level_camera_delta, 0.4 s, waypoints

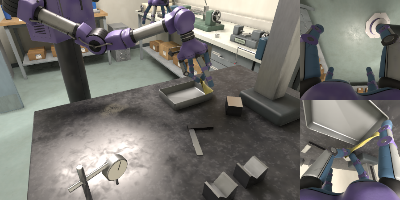R 219 410 829, 34 92 -21, 93 -30 20, 0, tips 0 -12 176, 123 0 175, 0 8 174, -116 0 177. L 52 285 1430, 0 100 0, -39 0 -92, 195, tips 0 110 179, 110 0 179, 0 -110 179, -110 0 179. Camera 528, -1 53 85, 100 2 0

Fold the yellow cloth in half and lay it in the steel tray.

R468514478496505505501t500507496i507500495m499491495r500500500 L500500500500500500500
